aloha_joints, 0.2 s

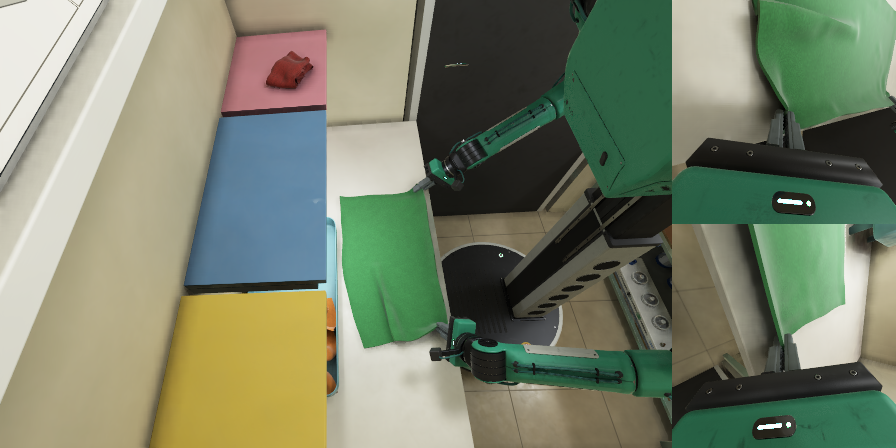R joints -30 18 -17 106 -16 -30 -54, 365 -227 27, 70 8 -71, 71 0 71, 3. L joints -21 23 -5 101 54 -60 -9, 363 242 27, 25 -54 -81, -16 -84 51, 4. Torso joints 887. Base. Camera 580 471 1027, 6 -50 -86, -100 2 -8
[-0.364, 0.395, -0.089, 1.758, 0.944, -1.047, -0.163, 0.04, -0.525, 0.318, -0.298, 1.852, -0.279, -0.522, -0.951, 0.03, 0.887, 0.000, 0.000, 0.000]

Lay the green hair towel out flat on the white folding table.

[-0.369, 0.401, -0.089, 1.747, 0.968, -1.056, -0.171, 0.00, -0.537, 0.312, -0.295, 1.846, -0.292, -0.508, -0.948, 0.00, 0.887, 0.000, 0.000, 0.000]
